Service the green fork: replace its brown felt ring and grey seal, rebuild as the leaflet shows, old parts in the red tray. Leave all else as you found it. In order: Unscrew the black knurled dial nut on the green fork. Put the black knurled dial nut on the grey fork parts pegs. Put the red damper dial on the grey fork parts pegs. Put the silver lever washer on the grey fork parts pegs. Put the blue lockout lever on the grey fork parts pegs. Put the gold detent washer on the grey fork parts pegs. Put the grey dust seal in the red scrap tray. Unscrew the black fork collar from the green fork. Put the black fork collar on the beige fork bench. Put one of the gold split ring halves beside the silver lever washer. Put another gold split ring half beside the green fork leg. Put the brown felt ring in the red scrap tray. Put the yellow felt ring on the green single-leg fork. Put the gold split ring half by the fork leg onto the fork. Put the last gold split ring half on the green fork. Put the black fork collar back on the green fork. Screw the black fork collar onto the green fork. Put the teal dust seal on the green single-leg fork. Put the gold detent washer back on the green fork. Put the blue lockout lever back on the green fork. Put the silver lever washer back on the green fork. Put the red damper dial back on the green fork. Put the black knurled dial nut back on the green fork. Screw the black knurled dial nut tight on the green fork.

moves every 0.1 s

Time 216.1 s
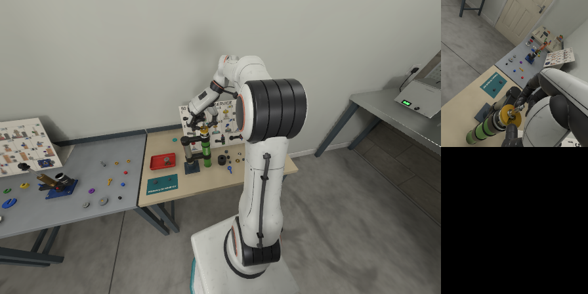C548 R478621394500600500406500466019t524538655i524594656m509563594r486559584l469558576e520538310 E477548

R500499499
R499499498
R500499497
R501499496
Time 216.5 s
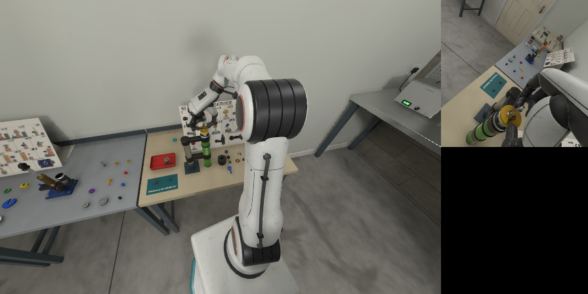C548 R478621394500600500406500466019t524538655i524594656m509563594r486559584l469558576e520538309 E477548

hold
R501499497
R501500497
R502499497
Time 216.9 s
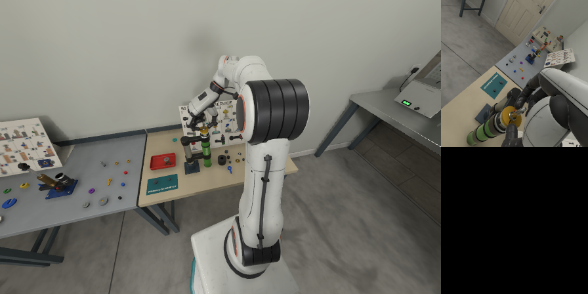C548 R478621393500600500406500466019t524538655i524594656m509563594r486559584l469558576e520537308 E477548

hold
R501500498
hold
hold
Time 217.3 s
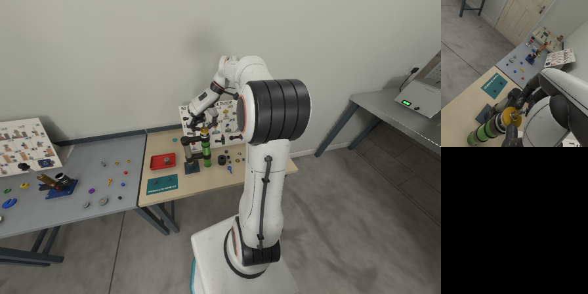C548 R479621392500600500406500466019t524538655i524594656m509563594r486559584l469558576e520537308 E477548

Rt500502500i500498500m500500501r500500501
R500499499t500501500i500499500r500500501
Rt500499500i500501500m500500499r500500499
Rt500498500i500502500m500500499r500500499
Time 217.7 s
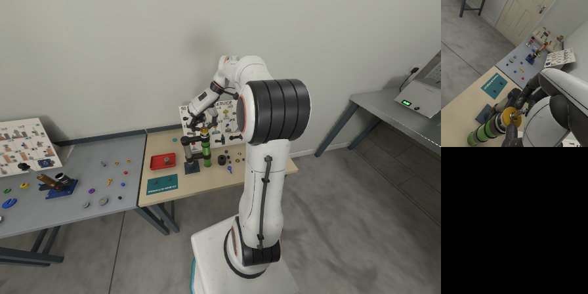C548 R478620392500600500406500466020t524538655i524594656m509563594r486559584l469558576e520537308 E477548

Rt500497500i500503500
Rt499495500i499505500m500499505r500499503l501498503
Rm500499508l501498506
Rt500498500m500500508
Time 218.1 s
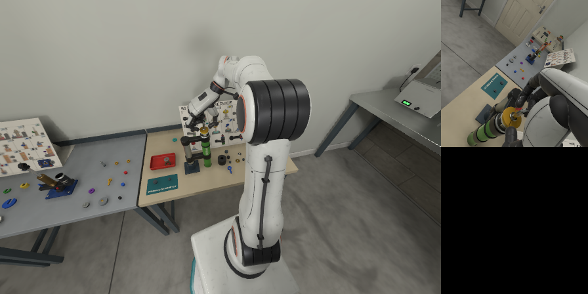C548 R478621392500600500406500466027t523533655i523599656m509561600r486558587l470556580e520537308 E477548

Ri500501500m500500506r500500503l500501504
Ri500501500l500500503
Rr500500503
Rm499500501r500500503
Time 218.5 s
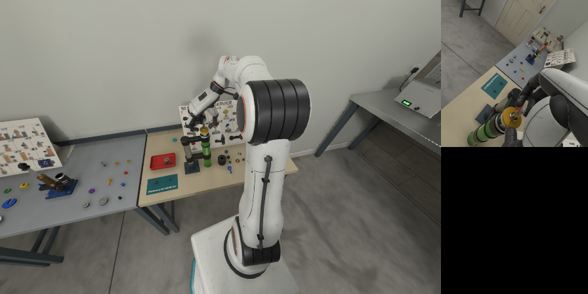C548 R478621392500600500406500466027t523533655i523600656m509561605r486558590l469556584e520537308 E477548

R501499499500501500500r500500503l501500501
R501500499500508500500r500500503
R500500499500515500500r500499502
R501500498500518500500
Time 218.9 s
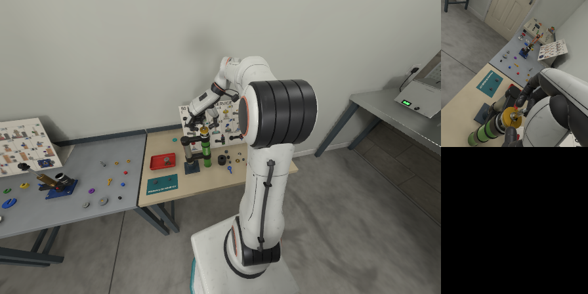C548 R478621392501600499402500480027t523533655i523600656m508561605r486557594l470556585e520536305 E477548

R501499499501519501500
R501499499501519501500
R501498499501519500500
R501499500501519500500
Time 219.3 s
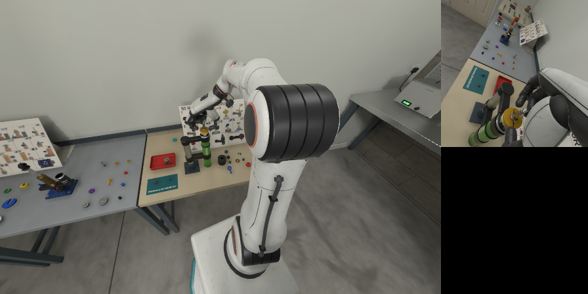C548 R479621392500600499400501508027t523533655i523600656m508561605r486557594l470556585e522534296 E477548

R501499500501519500500
R502499499501519500500
R502498499502518500500
R501498499502519500500
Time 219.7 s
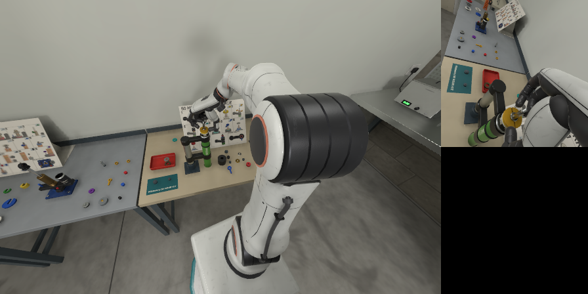C548 R479621393500600499407501536027t523533655i523600656m508561605r486557594l470556585e522533287 E477548

R501499499501519500500
R501499499501518500500
R501499499501518500500
R501499499501519500500
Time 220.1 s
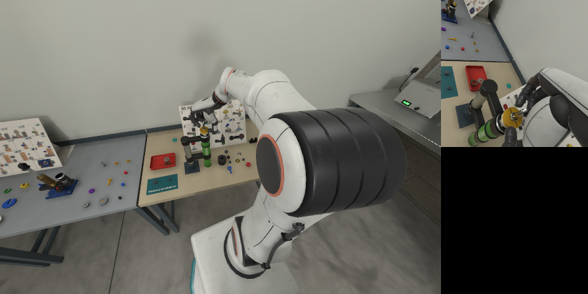C548 R479621393500600499421501561027t523533655i523600656m508561605r486557594l470556585e523532279 E477548

R501499499501519500500
R501499499501518500500
R501499499501518500500
R501499499501519500500
